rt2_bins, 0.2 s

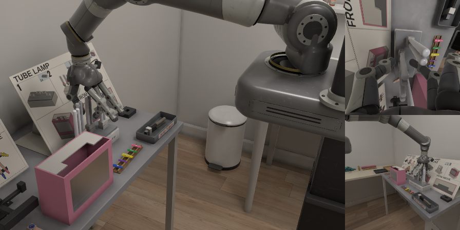R 702 0 133, -6 -1 -100, -100 -2 6, 35, tips 0 -31 176, 30 116 164, 0 28 178, -30 124 157. Camera -40 930 765, 36 -80 -48, -90 -43 4

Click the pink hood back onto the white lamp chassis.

0 128 127 133 128 128 128 195 128 128 128 128 128 128 128 128 128 128 128 128
